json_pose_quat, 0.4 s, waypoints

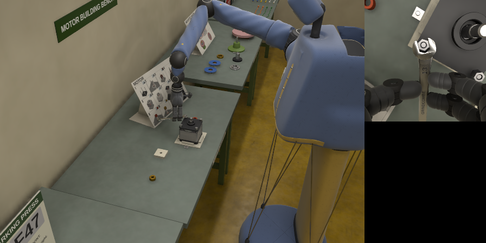R 700 -106 117, 4 0 -100, -27 96 -1, 6, tips 0 -16 159, 15 13 160, -15 13 160. Base. Camera 416 1676 1319, 11 -82 -56, -99 -14 0
{"arm": {"position": [0.700, -0.106, 0.117], "rotation": [0.020, -0.134, 0.991, -0.002], "gripper": 0.006, "thumb": [0.000, -0.016, 0.159], "index": [0.015, 0.013, 0.160], "middle": [-0.015, 0.013, 0.160]}, "base": [0.000, 0.000, 0.000]}

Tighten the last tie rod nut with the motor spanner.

{"arm": {"position": [0.700, -0.105, 0.111], "rotation": [0.003, -0.138, 0.990, 0.032], "gripper": 0.000, "thumb": [0.000, -0.005, 0.152], "index": [0.015, 0.003, 0.155], "middle": [-0.015, 0.004, 0.155]}}
